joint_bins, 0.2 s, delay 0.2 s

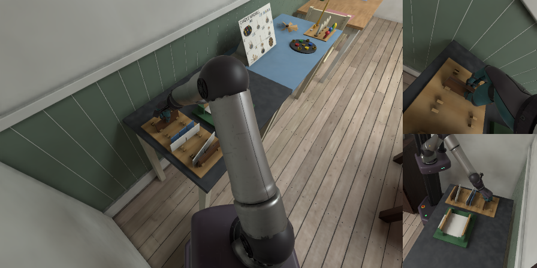R joints -22 47 4 86 40 15 -57, 598 305 59, 0 0 -100, 71 70 0, 7, tips 15 36 124, 24 58 126, 6 58 126, -10 40 62, -21 40 56. Torso joints 705. Camera 16 152 731, 58 -2 -81, -4 -100 0

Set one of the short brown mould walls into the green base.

121 118 118 127 123 140 139 0 128 128 128 128 128 128 128 128 128 128 128 127 128 129 127 128
